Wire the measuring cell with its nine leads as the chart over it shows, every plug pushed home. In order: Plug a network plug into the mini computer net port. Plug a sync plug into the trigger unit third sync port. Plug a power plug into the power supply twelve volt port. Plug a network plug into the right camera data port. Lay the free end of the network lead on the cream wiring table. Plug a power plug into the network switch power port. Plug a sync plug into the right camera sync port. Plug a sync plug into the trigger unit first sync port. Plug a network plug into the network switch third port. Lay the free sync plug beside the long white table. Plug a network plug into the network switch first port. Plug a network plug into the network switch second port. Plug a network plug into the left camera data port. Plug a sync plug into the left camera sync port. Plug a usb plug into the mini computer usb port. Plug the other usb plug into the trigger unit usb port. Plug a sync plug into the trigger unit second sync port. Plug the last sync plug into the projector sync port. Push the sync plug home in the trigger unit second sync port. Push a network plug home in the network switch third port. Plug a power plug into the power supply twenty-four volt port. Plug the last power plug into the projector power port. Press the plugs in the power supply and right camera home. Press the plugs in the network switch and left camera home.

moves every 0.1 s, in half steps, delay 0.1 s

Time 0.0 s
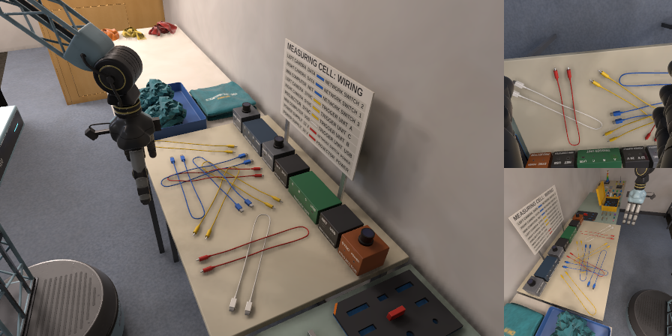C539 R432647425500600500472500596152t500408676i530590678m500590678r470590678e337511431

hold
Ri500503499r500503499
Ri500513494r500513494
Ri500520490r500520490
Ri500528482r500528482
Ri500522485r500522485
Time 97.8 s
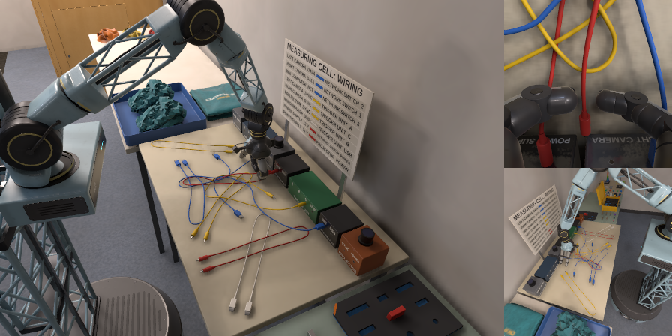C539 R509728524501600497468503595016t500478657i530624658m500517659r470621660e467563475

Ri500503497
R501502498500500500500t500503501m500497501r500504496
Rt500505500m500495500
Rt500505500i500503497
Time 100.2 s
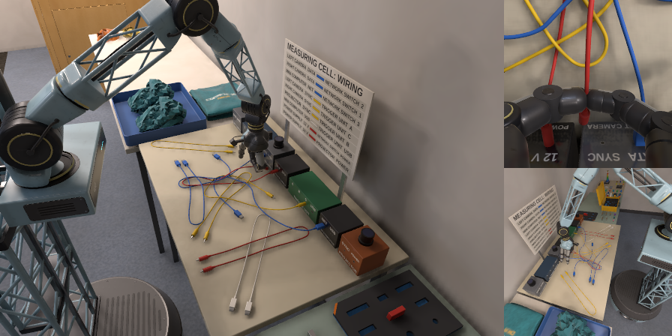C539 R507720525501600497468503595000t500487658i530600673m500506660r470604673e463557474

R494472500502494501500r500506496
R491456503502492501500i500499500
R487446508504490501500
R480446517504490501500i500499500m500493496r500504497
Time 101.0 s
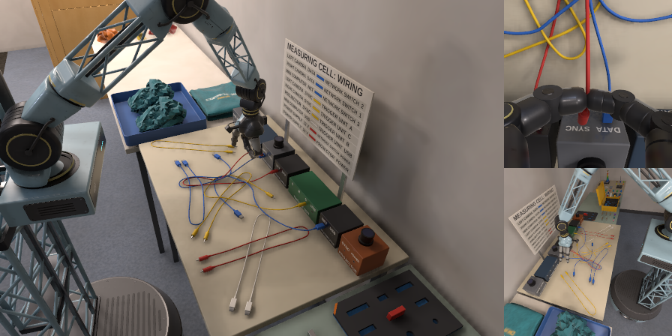C539 R501706531500600500457500590000t500487658i530597675m500506660r470604673e459548470

R466504554504488501500r500506496
R467514551503488503500
R472528543503490503500
R474540536504490501500
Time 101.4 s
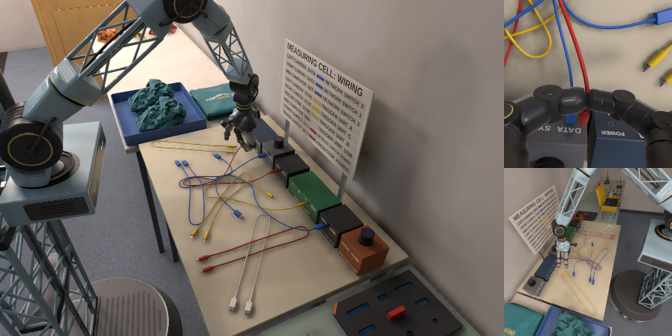C539 R494707542499600502450498587000t500488658i530597675m500506660r470605672e458550475

R478552529504488501500
R483556520504488501500i500501500
R486558510503490503500i500500501
R489552503504490501500m500494497
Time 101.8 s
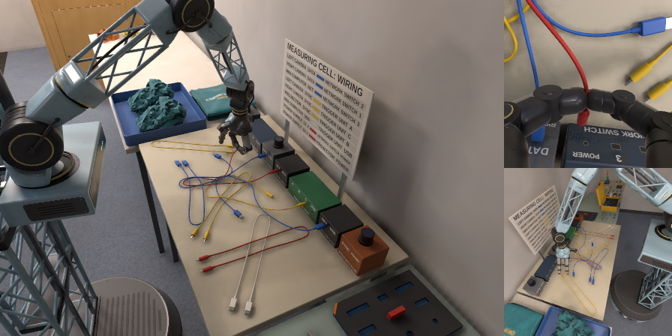C539 R490717548497600504444495582000t500488658i530597675m500506660r470605672e461557480

R492544498504490501500i500498500r500503498
R493536496504490501500i500501499
R497526495504492501500i500501499r500504497
R495520494501494503500i500501500
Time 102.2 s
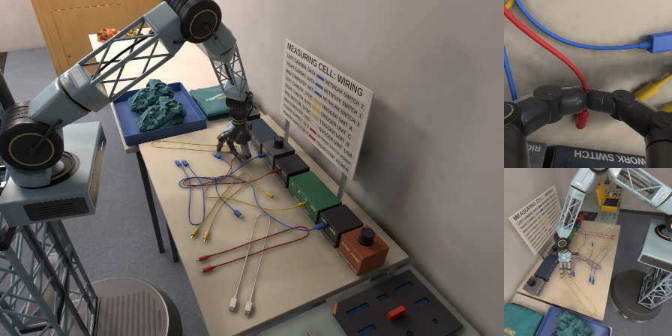C539 R488726549496600506438493578000t500488658i530596676m500506660r470607671e464564481

R497516495t500505497i500498501m500493496
Rm500492495r500499501
Rt500506496m500490494
Rt500507496i500497501r500497502
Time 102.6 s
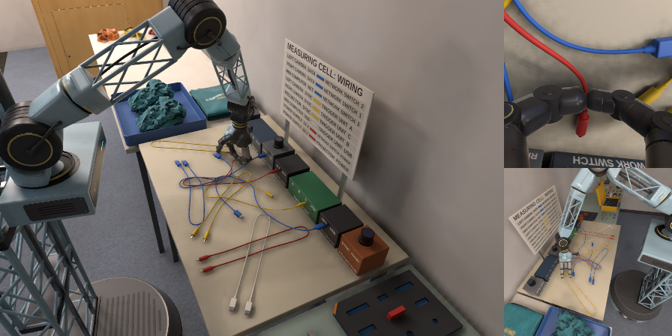C539 R488728548494599509437489577000t500488658i530597675m500506660r470611668e467566478

Rm500489493
R496506499
Rt500507496
Rr500494504
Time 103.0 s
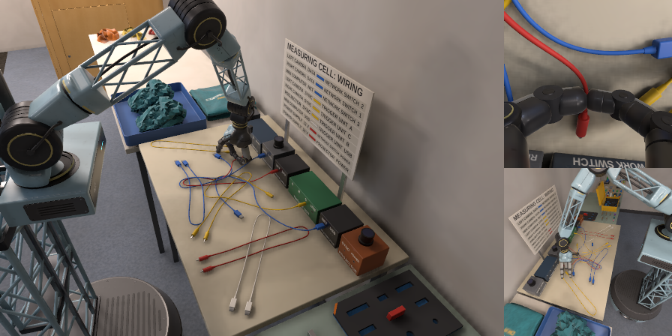C539 R488728548493599509437489577000t500488658i530597675m500506660r470613667e467566478

hold
R500500500500500500500
Rr500494504
Rr500494504
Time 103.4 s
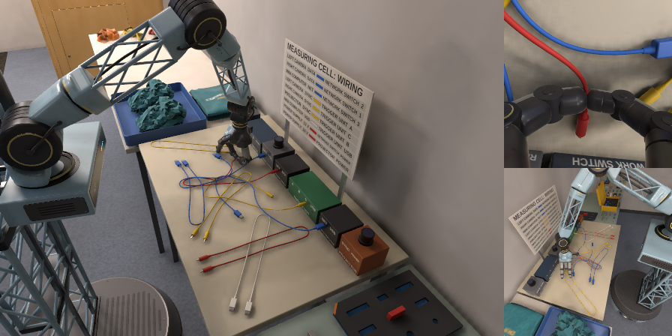C539 R488728548493599510437488577000t500488658i530596675m500506660r470611668e468566477

hold
hold
hold
hold
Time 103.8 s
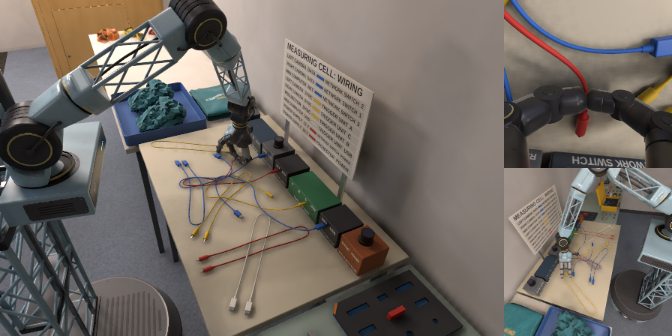C539 R488728548493599510437488577000t500488658i530595676m500506660r470609669e468566477

R500500500500500500500r500496502
hold
Rr500496502
Rr500494504
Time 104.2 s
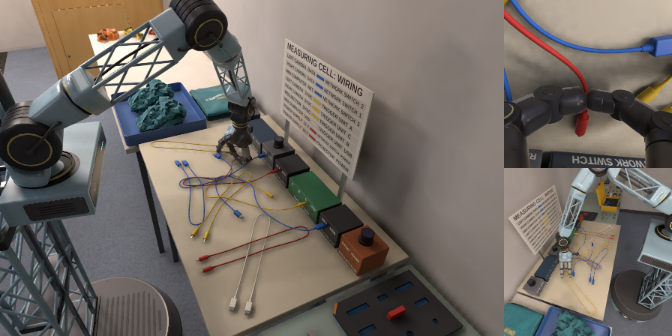C539 R488728548493599511437487577000t500488658i530595676m500506660r470608670e468566476

Rr500493504
R500500500500500500500
Rr500496502
Rr500495503
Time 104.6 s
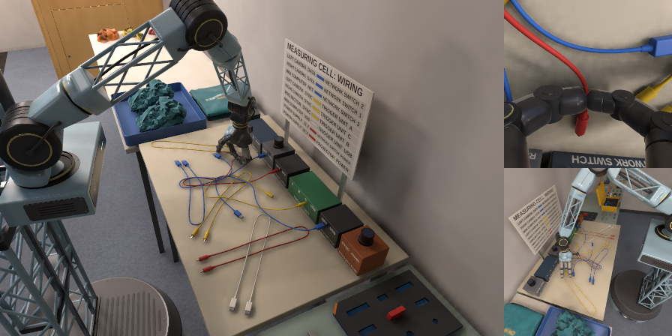C539 R488727549492599511437487576000t500488658i530595676m500506660r470606671e468566476

R501502498r500494503
Rt500506496i500501500m500490494r500496502
Rt500501498i500511494m500497497r500503498
Rt500494500i500520488m500508499r500511493
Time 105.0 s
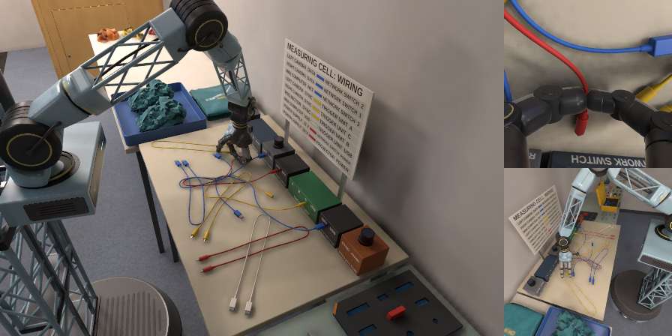C539 R488727549492599511437486576000t500488658i530595676m500506660r470605672e468566476

Rt500491501i500525484m500513500r500509494
Rt500491500i500519487m500513500r500515488
Rt500493500i500513490m500509501r500512490
Rt500495500i500506495m500503501
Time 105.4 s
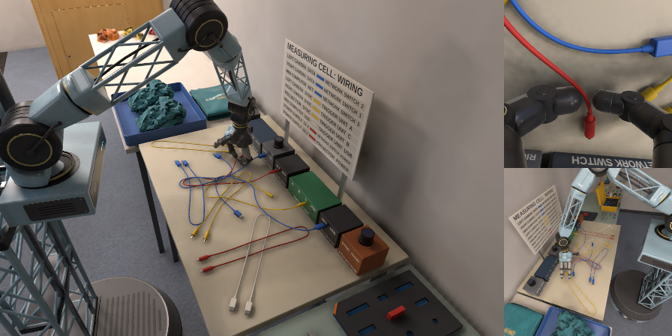C539 R488728548492599511437487577012t500481658i530619662m500517659r470615665e468566476

hold
hold
hold
R500502500496500499500
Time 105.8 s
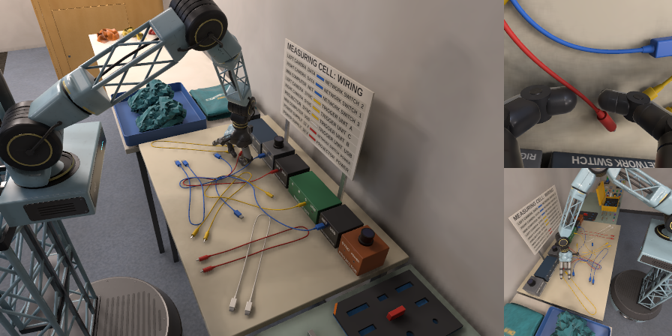C539 R488728548493599511437487577020t500477658i530625657m500520660r470624657e468566476

R502508501489502494500
R506510506486504491500
R509508511490502493500t500501500
R513504511
